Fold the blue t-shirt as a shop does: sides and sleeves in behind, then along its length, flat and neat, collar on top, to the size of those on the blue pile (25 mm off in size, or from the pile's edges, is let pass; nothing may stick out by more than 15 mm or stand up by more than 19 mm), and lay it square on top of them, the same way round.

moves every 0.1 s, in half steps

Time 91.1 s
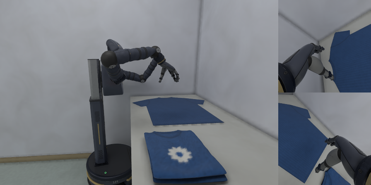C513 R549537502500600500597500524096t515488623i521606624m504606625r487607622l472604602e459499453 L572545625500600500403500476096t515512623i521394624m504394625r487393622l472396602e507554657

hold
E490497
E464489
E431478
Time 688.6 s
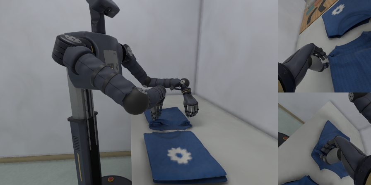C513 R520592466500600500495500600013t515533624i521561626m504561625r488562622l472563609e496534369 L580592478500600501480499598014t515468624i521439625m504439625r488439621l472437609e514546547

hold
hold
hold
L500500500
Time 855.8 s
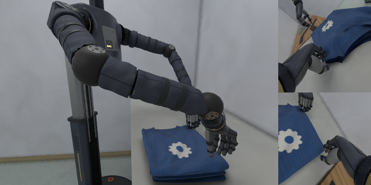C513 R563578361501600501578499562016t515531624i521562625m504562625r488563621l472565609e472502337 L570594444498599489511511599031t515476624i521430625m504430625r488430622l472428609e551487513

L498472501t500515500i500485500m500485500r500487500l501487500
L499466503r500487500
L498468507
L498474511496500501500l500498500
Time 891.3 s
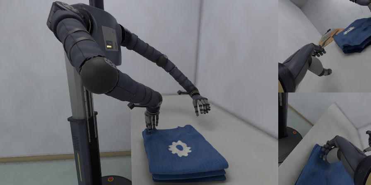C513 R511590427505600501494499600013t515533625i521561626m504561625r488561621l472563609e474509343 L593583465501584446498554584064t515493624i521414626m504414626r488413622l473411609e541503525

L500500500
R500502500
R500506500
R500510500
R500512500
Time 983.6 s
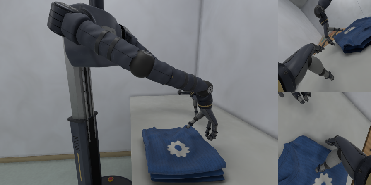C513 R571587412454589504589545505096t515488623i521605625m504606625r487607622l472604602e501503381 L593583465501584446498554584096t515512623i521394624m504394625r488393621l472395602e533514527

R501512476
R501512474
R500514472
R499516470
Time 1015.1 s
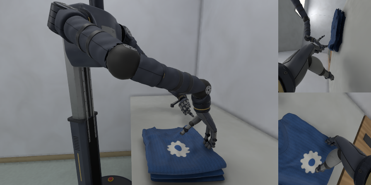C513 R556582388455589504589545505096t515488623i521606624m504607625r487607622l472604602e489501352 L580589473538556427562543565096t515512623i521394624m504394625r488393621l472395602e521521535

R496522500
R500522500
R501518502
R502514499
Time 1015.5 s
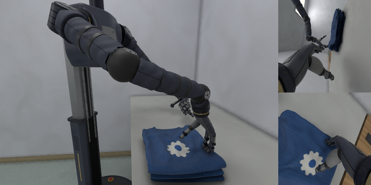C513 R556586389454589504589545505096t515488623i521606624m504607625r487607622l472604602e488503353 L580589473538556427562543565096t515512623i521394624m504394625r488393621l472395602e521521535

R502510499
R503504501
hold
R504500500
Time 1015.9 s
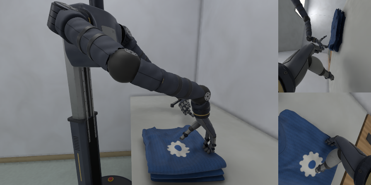C513 R557587389455589504589545505096t515488623i521606624m504606625r487607622l472604602e489503354 L580589473538556427562543565096t515512623i521394624m504394625r488393621l472395602e521521535

hold
R504500500
R503492501m501501500
R501484502
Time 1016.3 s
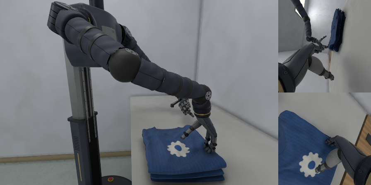C513 R557586389455589504589545505096t515488623i521605624m504606625r487607622l472604602e489503355 L580589473538556427562543565096t515512623i521394624m504394625r488393621l472395602e521521535

R501478502
R499476503
R498476507m499500500
R498480511
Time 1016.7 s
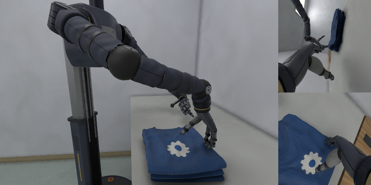C513 R557582389455589504589545505096t515488623i521606624m504607625r487607622l472604602e489501353 L580589473538556427562543565096t515512623i521394624m504394625r488393621l472395602e521521535

R499482520
R499482524
R497484531e510490505
R497488531
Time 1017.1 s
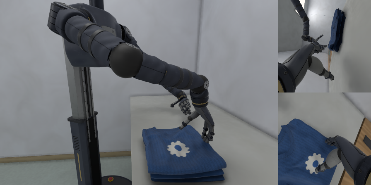C513 R557578396455589504589545505096t515488623i521606624m504607625r487607622l472604602e490500353 L580589473538556427562543565096t515512623i521394624m504394625r488393621l472395602e521521535

R496492529
R497496525
hold
R500500504
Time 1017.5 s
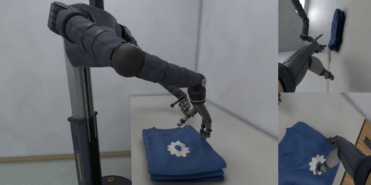C513 R557577400455589504589545505096t515488623i521606624m504607625r487607622l472604602e492499355 L580589473538556427562543565096t515512623i521394624m504394625r488393621l472395602e521521535

hold
hold
hold
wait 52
L487500499
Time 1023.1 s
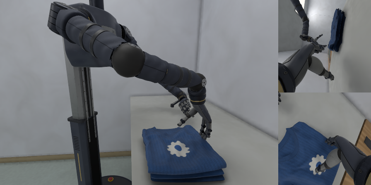C513 R557577400455589504589545505096t515488623i521606624m504607625r487607622l472604602e492499355 L580589473538556427562543565096t515512623i521394624m504394625r488393621l472395602e521521535

L473500497
L461498498
L454498498
L450498498
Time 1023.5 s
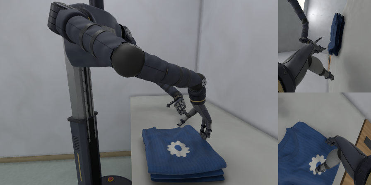C513 R557577400455589504589545505096t515488623i521606624m504607625r487607622l472604602e492499355 L571589473538556427562543566096t515512623i521394624m504394625r488393621l472395602e515521542

L447500495
L442500494
L441500497
L443500496
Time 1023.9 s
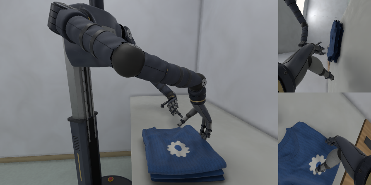C513 R557577400455589504589545505096t515488623i521606624m504607625r487607622l472604602e492499355 L559589472538556427562543566096t515512623i521394624m504394625r488393621l472395602e508520550

L445500496
L449498496
L454498496
L461500498
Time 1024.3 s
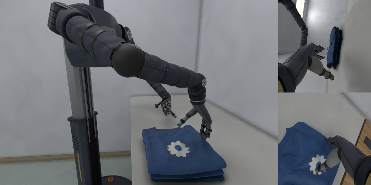C513 R557577400455589504589545505096t515488623i521606624m504607625r487607622l472604602e492499355 L550589471538556427562543566096t515512623i521394624m504394625r488393621l472395602e502518556

L468500500
L482500498
hold
hold
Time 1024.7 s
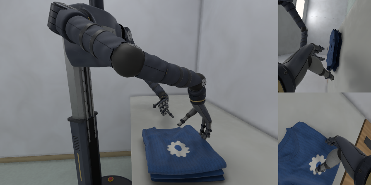C513 R557577400455589504589545505096t515488623i521606624m504607625r487607622l472604602e492499355 L545589471538556427562543566096t515512623i521394624m504394625r488393621l472395602e500518557

L500500500
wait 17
L500500500
hold
hold
hold
hold
hold
hold
hold
hold
hold
hold
R503504501
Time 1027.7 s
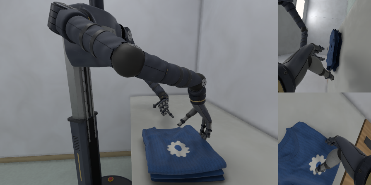C513 R557577400455589504589545505096t515488623i521606624m504607625r487607622l472604602e492499355 L545589471538556427562543565096t515512623i521394624m504394625r488393621l472395602e500518557

R505506502
R508508503
R510510503
R508514505
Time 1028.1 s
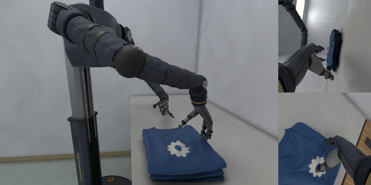C513 R558579400454589504589545505096t515488623i521606624m504607625r487607622l472604602e493500357 L545589471538556427562543565096t515512623i521394624m504394625r488393621l472395602e500518557

R508514503
R506516500
R504516499
R500518500
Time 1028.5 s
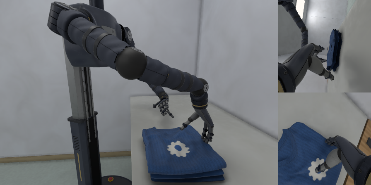C513 R560583400454589504589545505096t515488623i521606624m504607625r487607622l472604602e493502360 L545589471538556427562543565096t515512623i521394624m504394625r488393621l472395602e500518557

R500518500
R500518500
R502516499
R500514500
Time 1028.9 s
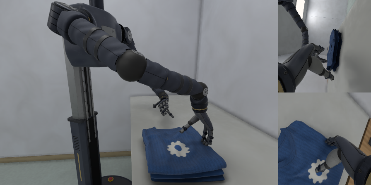C513 R560586400454589504589545505096t515488623i521606624m504607625r487607622l472604602e493504362 L545589471538556427562543565096t515512623i521394624m504394625r488393621l472395602e500518557

R500510500
R500500500
R500490500
R500482500m501500500
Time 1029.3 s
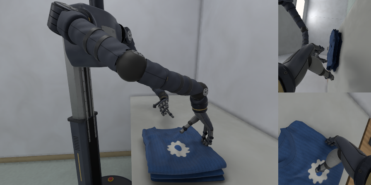C513 R560586401455589504589545505096t515488623i521606624m504606625r487607622l472604602e493504362 L545589471538556427562543565096t515512623i521394624m504394625r488393621l472395602e500518557

R500478500
R497476499
R496476500
R493476498
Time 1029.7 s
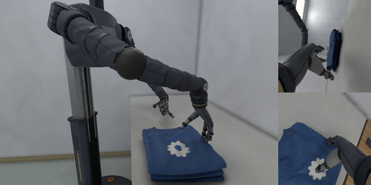C513 R559581401455589504589545505096t515488623i521606624m504606625r487607622l472604602e493502359 L545589471538556427562543565096t515512623i521394624m504394625r488393621l472395602e500518557

R489476500e500484483
R485480499
R484482498
R485486499
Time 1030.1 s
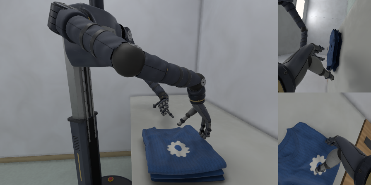C513 R556576400455589504589545505096t515488623i521606624m504606625r487607622l472604602e492499355 L545589471538556427562543565096t515512623i521394624m504394625r488393621l472395602e500518557

R487488499
R491494499
hold
hold
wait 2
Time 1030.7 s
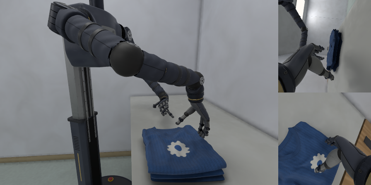C513 R555575400455589504589545505096t515488623i521606624m504606625r487607622l472604602e491499353 L545589471538556427562543565096t515512623i521394624m504394625r488393621l472395602e500518557

hold
hold
hold
hold
R500498500
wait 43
R490500502
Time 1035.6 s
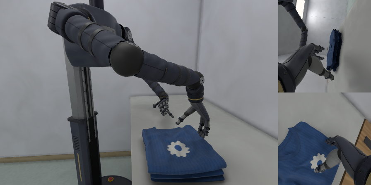C513 R555575400455589504589545505096t515488623i521606624m504606625r487607622l472604602e491499353 L545589471538556427562543565096t515512623i521394624m504394625r488393621l472395602e500518557

R479498502
R473498502
R471496503
R467498502
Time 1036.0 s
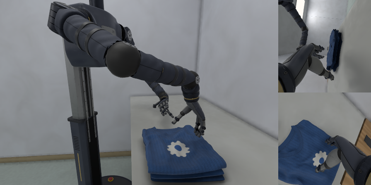C513 R550575401455589504589545505096t515488623i521606624m505606625r487607622l472604602e488499350 L545589471538556427562543565096t515512623i521394624m504394625r488393621l472395602e500518557

R465498503
R462498502
R460496502
R458498501
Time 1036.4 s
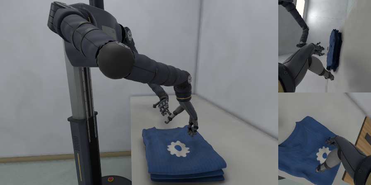C513 R542574401455589504589545505096t515488623i521606624m505606625r487607622l472604602e484499345 L545589471538556427562543565096t515512623i521394624m504394625r488393621l472395602e500518557

R456500502e481496479
R453500501
R453498501
R451500500
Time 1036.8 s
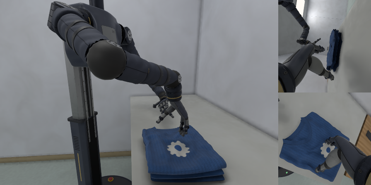C513 R532574402455589504589545505096t515488623i521606624m505606625r487607622l472604602e479499340 L545589471538556427562543565096t515512623i521394624m504394625r488393621l472395602e500518557

R450500498
R449500496
R447502497
R445504497
